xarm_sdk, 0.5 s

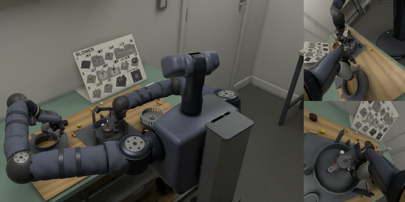R 508 20 66, 0 -1 -100, 90 -43 0, 4, tips 15 33 124, 16 59 126, 7 45 63, -10 43 56, -22 41 51. L 475 333 182, 0 0 -100, 10 100 0, 12, tips 15 -28 124, 15 -66 125, 6 -44 74, -10 -40 66, -21 -39 59. Base. Camera -538 649 1050, 64 -52 -57, -62 -79 2
right.set_servo_cartesian([508.4, 19.6, 66.3, 179.9, 0.3, 64.5])
right.set_gripper_position(37)
right.move_thumb(14.9, 32.7, 123.9)
right.move_index(15.7, 58.7, 125.6)
right.move_middle(6.6, 45.1, 62.8)
right.move_ring(-10.1, 42.6, 56.0)
right.move_little(-21.7, 41.5, 50.9)
left.set_servo_cartesian([474.8, 333.0, 182.1, 179.9, 0.1, 174.4])
left.set_gripper_position(108)
left.move_thumb(15.2, -27.5, 124.2)
left.move_index(15.2, -65.8, 125.3)
left.move_middle(5.9, -43.7, 74.0)
left.move_ring(-9.8, -40.1, 65.8)
left.move_little(-21.2, -39.0, 59.4)
base.move(0.0, 0.0, 0.0)

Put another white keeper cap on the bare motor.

right.set_servo_cartesian([510.9, 19.3, 61.2, 180.0, 0.3, 64.6])
right.set_gripper_position(0)
right.move_thumb(16.0, 41.0, 121.9)
right.move_index(17.1, 50.8, 123.1)
right.move_middle(6.5, 45.1, 62.9)
right.move_ring(-10.2, 42.8, 55.6)
right.move_little(-21.0, 40.6, 51.8)
left.set_servo_cartesian([474.7, 333.3, 182.2, 179.9, 0.1, 174.4])
left.move_thumb(15.3, -26.7, 124.0)
left.move_index(15.5, -65.8, 125.2)
left.move_middle(6.2, -43.6, 73.5)
left.move_little(-20.9, -39.1, 59.5)
